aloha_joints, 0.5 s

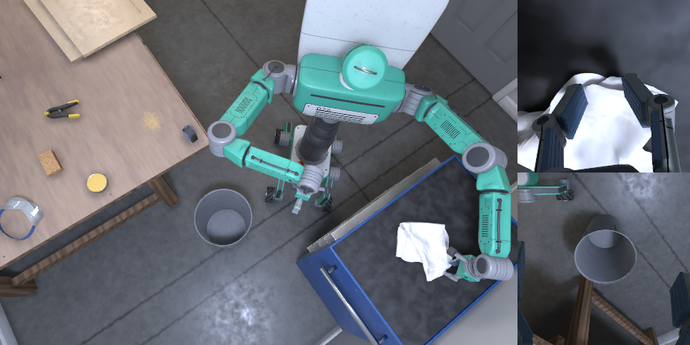R joints 101 28 93 104 -79 -96 -4, 463 -115 974, 0 0 -100, 98 -17 0, 114. L joints 123 25 22 48 -32 -81 68, 652 462 997, -2 0 -100, 94 -35 -2, 35. Torso joints 238. Base. Camera 828 -282 2225, -33 0 -95, -15 99 5
[2.155, 0.432, 0.377, 0.830, -0.564, -1.415, 1.182, 0.30, 1.759, 0.491, 1.627, 1.809, -1.377, -1.674, -0.065, 0.98, 0.238, 0.000, 0.000, 0.000]

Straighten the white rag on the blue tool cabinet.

[2.123, 0.434, 0.362, 0.852, -0.552, -1.361, 1.226, 0.30, 1.758, 0.490, 1.626, 1.806, -1.377, -1.674, -0.066, 0.98, 0.238, 0.000, 0.000, 0.000]
